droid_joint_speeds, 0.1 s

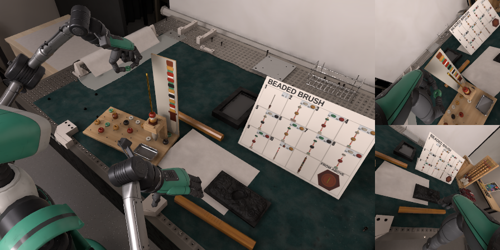R joints 96 92 -43 141 -95 102 -114, 382 -311 1033, 0 0 -100, 92 -38 0, 96, tips 15 -12 123, 21 106 124, 4 106 125, -13 107 122, -28 104 102. L joints 122 26 -62 84 75 -102 43, 562 67 1169, 0 0 -100, -98 19 0, 8, tips 18 -31 106, 18 -62 108, 7 -44 65, -10 -42 57, -22 -41 52. Torso joints 155. Base. Camera 116 -598 1706, 52 47 -72, 66 -75 -1

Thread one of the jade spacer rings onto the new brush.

[0.00, -0.01, 0.00, 0.00, 0.00, 0.01, 0.00, 0.00, 0.000, 0.000, 0.000, 0.000, 0.000, 0.000, 0.000, 0.000, 0.000, 0.000, 0.000, 0.000, 0.000, 0.000, 0.000, 0.11, -0.57, -0.17, -0.64, -0.24, 0.08, 0.10, 0.96, 0.000, 0.000, 0.000, 0.000, 0.000, 0.000, 0.000, 0.000, 0.000, 0.000, 0.000, 0.000, 0.000, 0.000, 0.000, 0.000, 0.000, 0.000, 0.00]
